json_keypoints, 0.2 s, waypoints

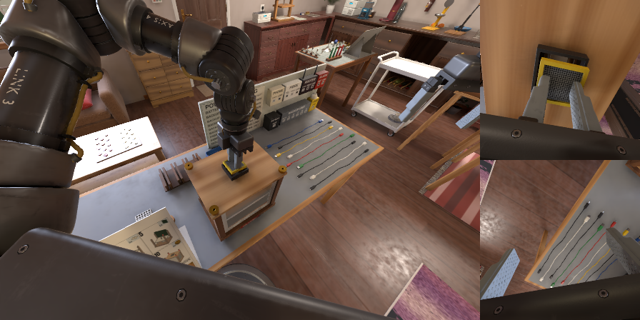R 520 -361 1232, 0 0 -100, 0 100 0, 110. L 433 98 1067, -9 0 -100, -70 -71 6, 27. Base. Head 12 50. Camera 125 15 1454, 63 13 -77, 21 -98 0
{"right": {"points": [520.3, -360.8, 1352.3, 520.2, -425.8, 1232.3, 520.2, -295.8, 1232.3]}, "left": {"points": [444.5, 97.2, 1186.8, 416.8, 81.1, 1068.8, 449.6, 114.3, 1065.9]}, "base": [0.0, 0.0, 0.000], "head": [0.207, 0.874]}

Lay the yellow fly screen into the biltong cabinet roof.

{"right": {"points": [520.5, -360.8, 1352.2, 520.3, -425.7, 1232.2, 520.4, -295.7, 1232.2]}, "left": {"points": [446.9, 97.6, 1182.3, 417.0, 80.0, 1064.8, 452.0, 115.7, 1061.2]}}
